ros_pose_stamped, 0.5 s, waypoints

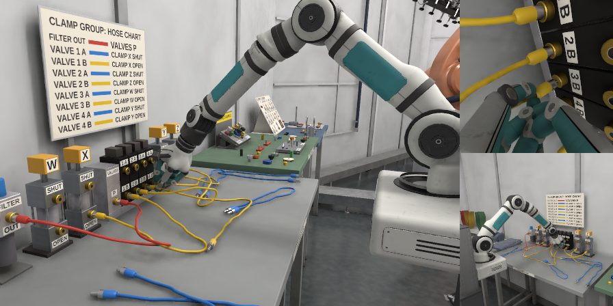R 783 -43 63, 56 8 -83, 39 -90 18, 15, tips 0 -14 150, -20 7 93, 16 21 146, -5 2 148, 12 4 124. Base. Camera 159 806 393, 40 -89 -22, -91 -41 1
pose: {position: {x: 0.7834, y: -0.0427, z: 0.0626}, orientation: {x: 0.931, y: 0.217, z: 0.293, w: 0.026}}
gripper: {position: 0.0147}
thumb: {thumb_x: 0.0000, thumb_y: -0.0140, thumb_z: 0.1496}
index: {index_x: -0.0200, index_y: 0.0068, index_z: 0.0930}
middle: {middle_x: 0.0157, middle_y: 0.0211, middle_z: 0.1464}
ring: {ring_x: -0.0055, ring_y: 0.0017, ring_z: 0.1480}
little: {little_x: 0.0123, little_y: 0.0040, little_z: 0.1243}
base: {forward: 0.0000, left: 0.0000, turn_left: 0.000}

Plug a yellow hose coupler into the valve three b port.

pose: {position: {x: 0.7918, y: -0.0411, z: 0.0625}, orientation: {x: 0.930, y: 0.217, z: 0.295, w: 0.027}}
gripper: {position: 0.0006}
thumb: {thumb_x: 0.0000, thumb_y: 0.0002, thumb_z: 0.1414}
index: {index_x: -0.0200, index_y: 0.0067, index_z: 0.0939}
middle: {middle_x: 0.0159, middle_y: 0.0209, middle_z: 0.1462}
ring: {ring_x: -0.0025, ring_y: -0.0053, ring_z: 0.1450}
little: {little_x: 0.0127, little_y: 0.0036, little_z: 0.1240}
base: {forward: 0.0001, left: 0.0000, turn_left: 0.000}
